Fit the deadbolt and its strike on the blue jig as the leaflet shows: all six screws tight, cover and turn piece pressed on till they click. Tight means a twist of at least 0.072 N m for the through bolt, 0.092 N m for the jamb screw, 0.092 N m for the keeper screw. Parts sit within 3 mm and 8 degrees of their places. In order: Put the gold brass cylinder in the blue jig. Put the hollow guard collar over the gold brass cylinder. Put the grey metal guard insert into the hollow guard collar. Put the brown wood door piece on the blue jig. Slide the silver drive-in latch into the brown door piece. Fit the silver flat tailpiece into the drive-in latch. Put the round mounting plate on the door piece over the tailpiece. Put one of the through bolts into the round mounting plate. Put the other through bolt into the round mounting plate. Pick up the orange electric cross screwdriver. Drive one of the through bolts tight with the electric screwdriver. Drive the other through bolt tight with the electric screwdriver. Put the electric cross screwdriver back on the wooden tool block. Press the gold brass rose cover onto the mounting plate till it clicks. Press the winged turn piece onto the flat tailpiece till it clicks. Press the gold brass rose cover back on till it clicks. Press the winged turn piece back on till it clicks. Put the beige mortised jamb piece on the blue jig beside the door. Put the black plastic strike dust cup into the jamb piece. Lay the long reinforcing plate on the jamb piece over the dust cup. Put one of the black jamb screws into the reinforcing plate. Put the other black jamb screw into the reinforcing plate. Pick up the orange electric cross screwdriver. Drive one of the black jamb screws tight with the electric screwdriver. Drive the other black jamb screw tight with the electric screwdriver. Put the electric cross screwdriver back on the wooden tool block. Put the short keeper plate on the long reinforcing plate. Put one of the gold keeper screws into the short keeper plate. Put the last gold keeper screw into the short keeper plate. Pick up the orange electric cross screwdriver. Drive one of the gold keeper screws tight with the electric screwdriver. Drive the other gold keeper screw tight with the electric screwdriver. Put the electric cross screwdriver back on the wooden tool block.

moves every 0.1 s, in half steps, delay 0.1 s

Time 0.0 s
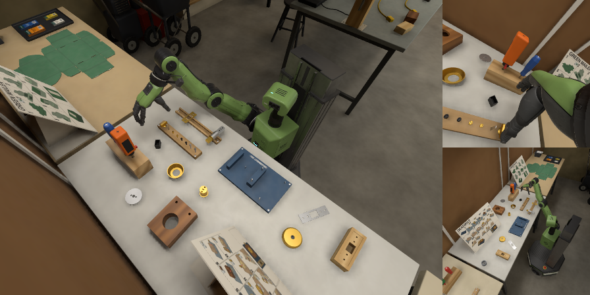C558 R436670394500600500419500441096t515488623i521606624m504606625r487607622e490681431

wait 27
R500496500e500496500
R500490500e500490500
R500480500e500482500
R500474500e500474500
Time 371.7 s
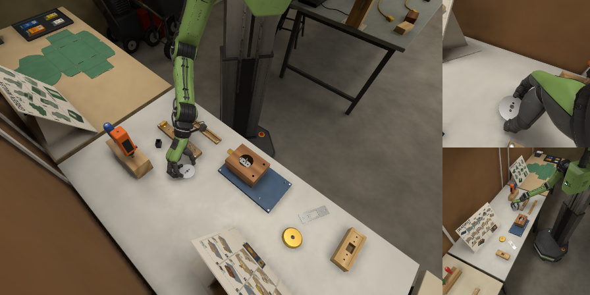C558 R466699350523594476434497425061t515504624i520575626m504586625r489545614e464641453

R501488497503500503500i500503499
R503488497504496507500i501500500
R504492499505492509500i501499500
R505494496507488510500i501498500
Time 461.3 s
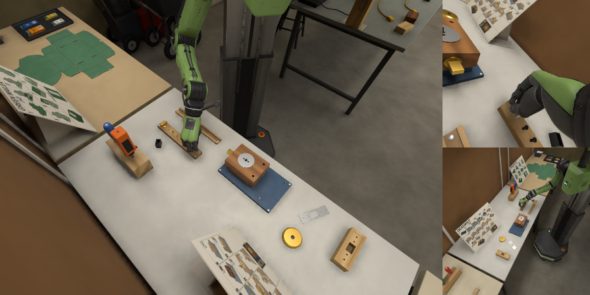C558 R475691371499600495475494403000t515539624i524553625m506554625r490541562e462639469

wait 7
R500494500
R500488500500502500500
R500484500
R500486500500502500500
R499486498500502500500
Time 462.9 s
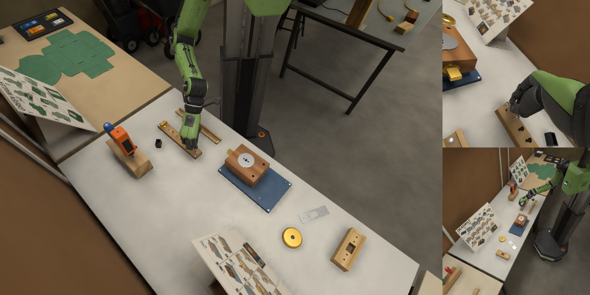C558 R475686371499600495473494404000t515539624i524553625m506554625r490541562e461639468

R500486500
R502486499500504500500
R502488499
R500492500
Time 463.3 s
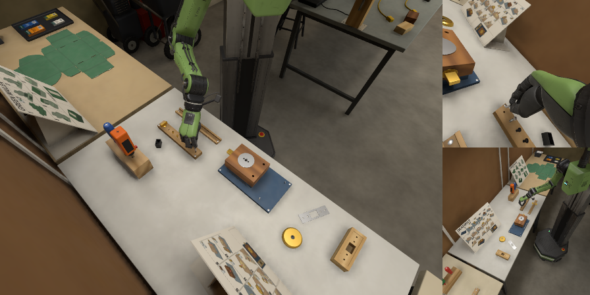C558 R475683371499600495471494405000t516539624i524553625m506554625r490541562e460638467

hold
hold
hold
R504490499502502499500
R505480496
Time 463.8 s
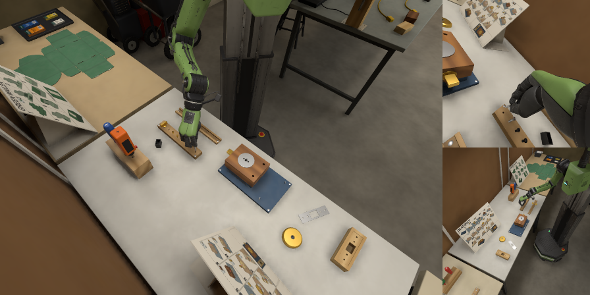C558 R475682371499600494471494405000t516539624i524553625m506554625r490541562e460638467

R510466493503504501500
R514456491
R524452488503498503500
R531454486506492505500
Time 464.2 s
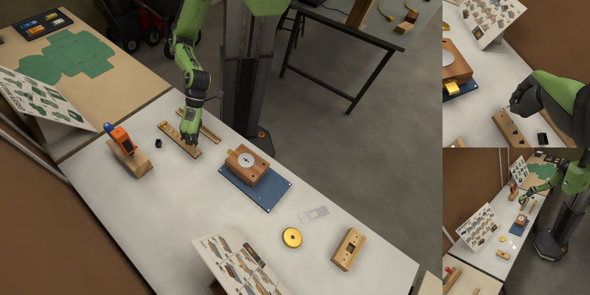C558 R477676369498600496469496405000t516539624i524553625m506554625r490541562e461639464

R536460482506486506500
R540468479504482505500
R540476479504480505500
R540480481506480505500
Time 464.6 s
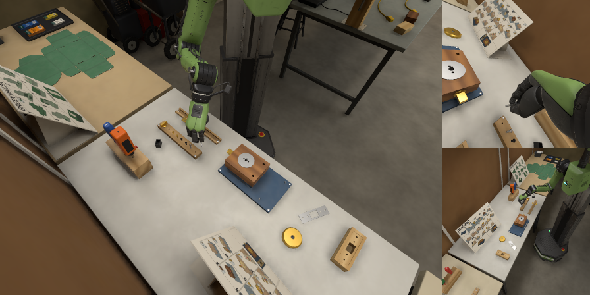C558 R484668366495600499477498403000t516539624i524553625m506554625r490541562e468643457

R539484483506478505500
R539488483504478505500
R539490483503478503500
R539490483503478503500
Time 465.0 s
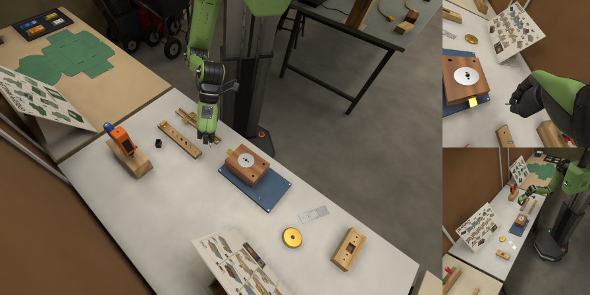C558 R492664362491600501492500400000t516540624i524552625m506554625r490541562e478645451

R539490483503478503500
R541490483503478503500
R541490483505478503500
R541490485505478503500
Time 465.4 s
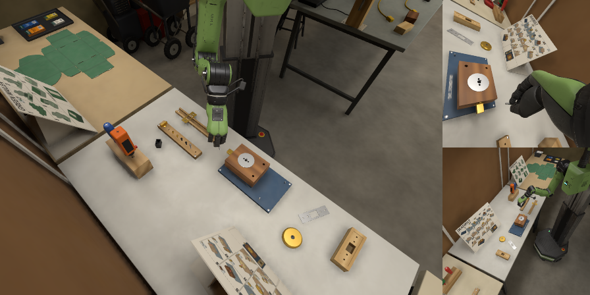C558 R501662359487599502510503401000t516540624i524552625m506554625r490541562e489646444

R541490485503478501500
R544490486503478501500
R546492485502478499500
R548496485502478499500
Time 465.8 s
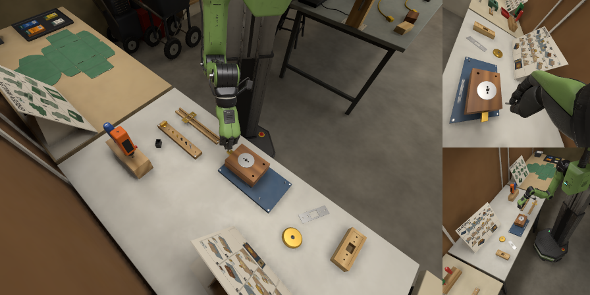C558 R508660356485599502524506403000t516540624i524552625m506554625r490541562e496646440

R548502485500478500500
R548508485500478500500
R546518485500480500500
R544526488500482500500
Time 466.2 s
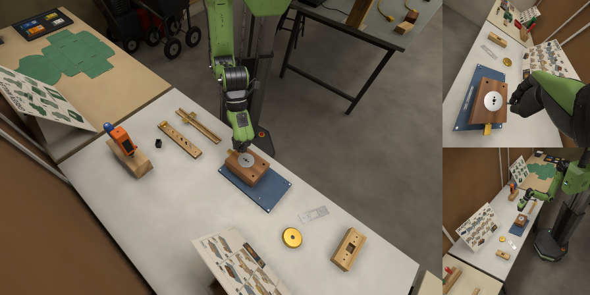C558 R517660353485599500539506408000t516540624i524552625m506554625r490541562e504645436

R537530490499486498500
R527528493499490498500
R516524499500494500500
R508518499
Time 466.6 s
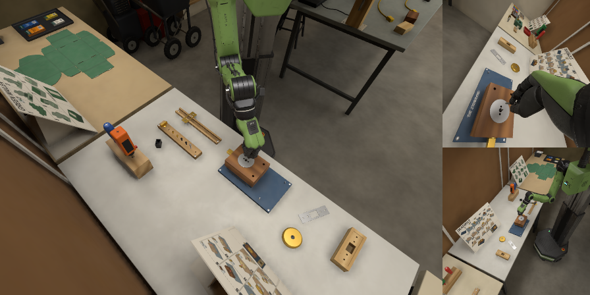C558 R525667350485599499549506413000t516540624i524552625m506554625r490541562e510644437

R504514501
R502510499
R501508502
hold
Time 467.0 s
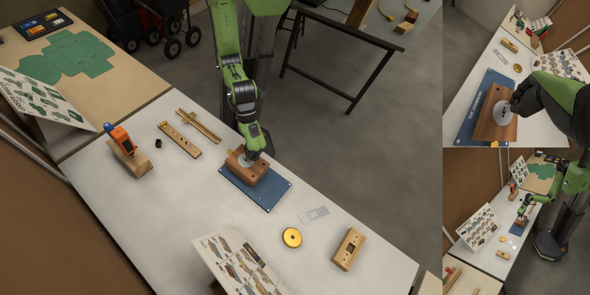C558 R526669350485599499549506413000t516540624i524552625m506554625r490541562e510645438

R500500500
hold
hold
hold
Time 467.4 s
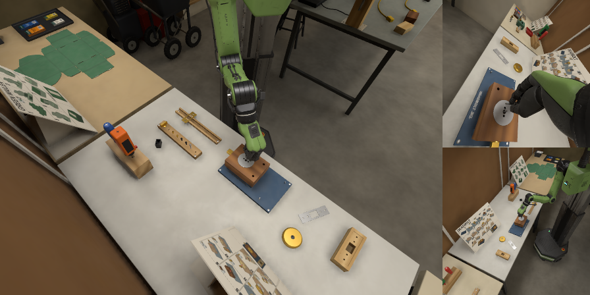C558 R526670350485599499549506413000t516540624i524552625m506553625r490541562e510645438

R500500500501496502500
R500500500499494504500
R500500500499490504500
R500500500500490506500
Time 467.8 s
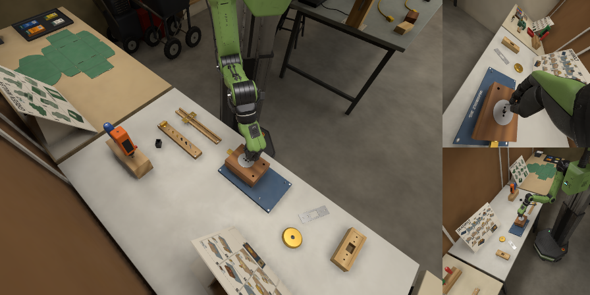C558 R526670350483599498552507415000t516540624i524552625m506553625r490541562e510645438

R502498499502488506500
R502498499502488506500
R502500499500488506500
R502500499500488506500
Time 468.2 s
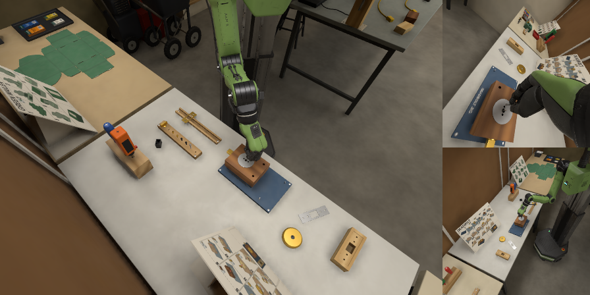C558 R526669350479598498557510419000t516540624i524552625m506553625r490541562e511644436

R502500499502488506500
R502500499502488506500
R502500499502488506500
R502500499502488506500
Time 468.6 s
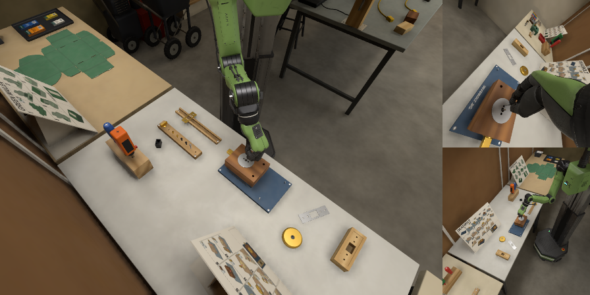C558 R526670350475597496564514425000t516540624i524552625m506553625r490541562e512644435

R502500499502488506500
R502500499502488506500
R502500499502488506500
R502500499502488506500
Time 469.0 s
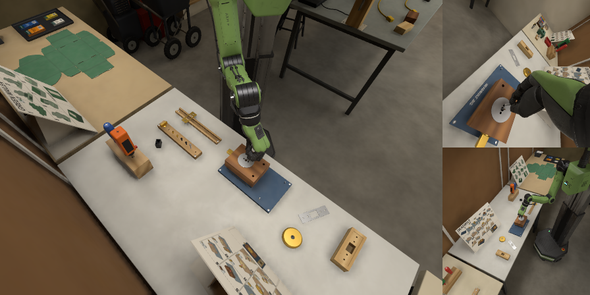C558 R526670350471596495570517431000t516540624i524552625m506553625r490541562e513643434

R502502499502488506500
R502502499502488506500
R498504501501492504500
R496504501501496504500
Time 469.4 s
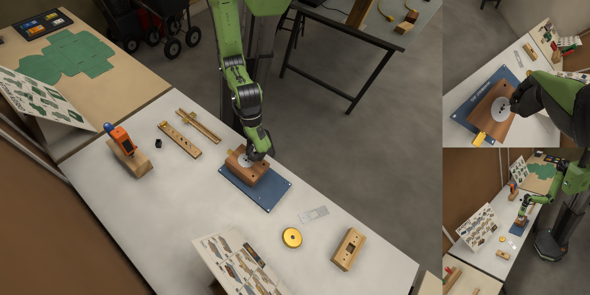C558 R526670350468594493575521437000t516540624i524552625m506553625r490541562e513643432

R496502501501498502500
R498500501
hold
hold
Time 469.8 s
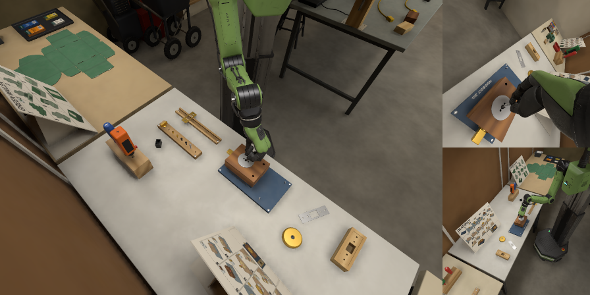C558 R526670350467594493576522438000t516540624i524552625m506553625r490541562e513643432

R501500502499502498500
R501500502499504498500
R501502502497506497500
R498502501497508497500
